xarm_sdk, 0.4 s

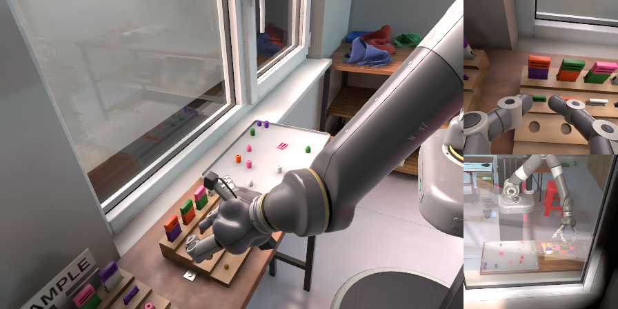R 543 361 91, 78 -7 -62, -5 -100 4, 19, tips 0 -22 175, 30 125 157, 0 20 178, -30 122 159. Camera 271 692 552, 40 -72 -56, -90 -44 -8
arm.set_servo_cartesian([542.6, 360.7, 90.6, 176.5, -51.5, -0.3])
arm.set_gripper_position(105)
arm.move_thumb(0.0, -22.4, 175.4)
arm.move_index(30.3, 124.8, 156.9)
arm.move_middle(0.0, 19.6, 177.7)
arm.move_ring(-30.3, 122.0, 159.4)

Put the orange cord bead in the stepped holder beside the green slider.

arm.set_servo_cartesian([547.6, 302.6, 113.6, 177.4, -43.7, -2.4])
arm.set_gripper_position(122)
arm.move_thumb(0.0, -22.6, 175.4)
arm.move_index(30.3, 124.5, 157.2)
arm.move_middle(0.0, 21.7, 177.7)
arm.move_ring(-30.3, 125.0, 156.4)
